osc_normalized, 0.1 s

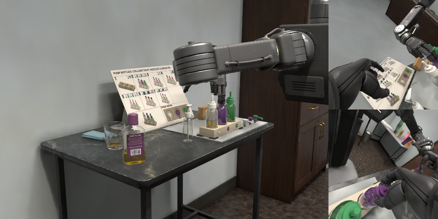R 440 -59 146, -3 1 -100, -49 87 2, 26, tips 12 19 104, 20 57 105, 5 57 105, -8 34 50, -18 34 45. L 474 141 222, 48 -43 -77, -57 52 -64, 25, tips 6 -21 104, 17 -79 105, 5 -37 53, -9 -36 47, -18 -35 42. Base. Camera -310 1153 397, 65 -73 -20, -75 -66 -1

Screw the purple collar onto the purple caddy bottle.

[0.000, 0.000, 0.000, -0.001, 0.001, -0.291, 0.74, -0.003, -0.006, 0.000, 0.000, 0.000, 0.000, 0.000, 0.007, 0.000, 0.000, 0.006, -0.004, 0.000, 0.000, 0.000, 0.000, 0.000, 0.000, 0.000, 0.000, 0.000, 0.39, 0.000, 0.000, 0.000, 0.000, 0.000, 0.000, 0.000, 0.000, 0.000, 0.000, 0.000, 0.000, 0.000, 0.000, 0.000, 0.000, 0.000, 0.000]
